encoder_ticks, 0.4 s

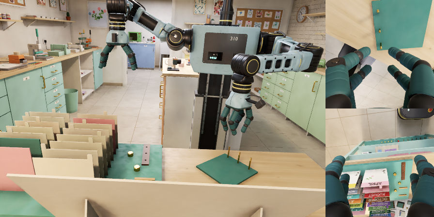R joints 17 120 -14 110 -61 86 100, 364 -450 300, 0 0 -100, 0 100 0, 112, tips 19 -66 131, 19 66 131, -19 66 131, -19 -66 131. L joints 83 12 -89 75 -97 88 10, 505 4 127, 0 0 -100, 60 -80 0, 28, tips 19 22 131, 19 -23 131, -19 -23 131, -19 23 131. Torso joints 730. Base. Camera 1240 -190 441, -94 -8 -33, -10 99 4
2246,3411,1888,3294,1349,3023,3187,112,19,-66,131,19,66,131,-19,66,131,-19,-66,131,2991,2182,1034,2901,949,3046,2162,28,19,22,131,19,-23,131,-19,-23,131,-19,23,131,730,0,0,2048

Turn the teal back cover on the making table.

2246,3411,1888,3294,1349,3023,3187,112,19,-66,131,19,66,131,-19,66,131,-19,-66,131,2969,2186,1024,2874,933,3021,2198,23,19,21,132,19,-21,131,-19,-21,131,-19,21,131,730,0,0,2048
